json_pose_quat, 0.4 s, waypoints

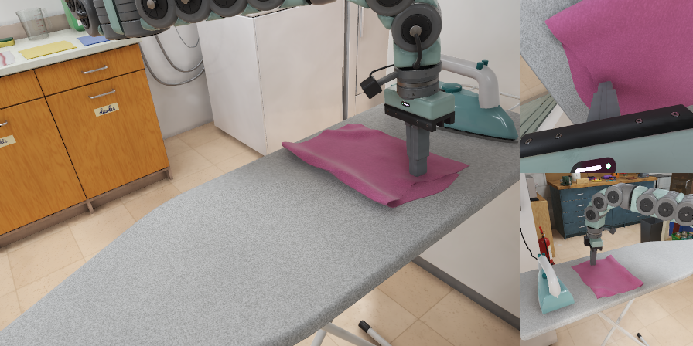R 806 159 900, 11 3 -99, -91 41 -9, 0. Base. Camera 1023 -458 1302, -60 60 -54, 75 66 -10
{"arm": {"position": [0.806, 0.159, 0.900], "rotation": [0.054, -0.541, 0.839, -0.017], "gripper": 0.000}, "base": [0.000, 0.000, 0.000]}

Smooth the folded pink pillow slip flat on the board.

{"arm": {"position": [0.802, 0.153, 0.894], "rotation": [0.047, -0.529, 0.847, -0.016]}}
